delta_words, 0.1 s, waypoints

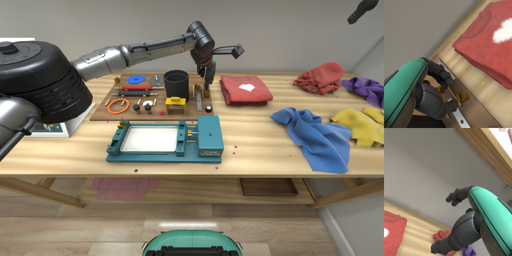R 327 21 370, 9 86 50, 15 -50 85, 86, tips 15 -4 125, 24 97 126, 6 97 126, -10 40 66, -21 39 59. L 68 295 498, 1 100 5, -28 5 -96, 28, tips 15 -25 124, 24 -68 126, 6 -68 125, -10 -40 66, -21 -40 59. Base. Head 0 34. Camera 373, 0 76 65, 100 0 0

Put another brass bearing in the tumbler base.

R left 1 up 1 away 1 tipaway 0 open 1t500500500m500500500r500500500l501500499 L down 3 open 1t500500500i500500500m500501500r500499499l500500500 B500500500
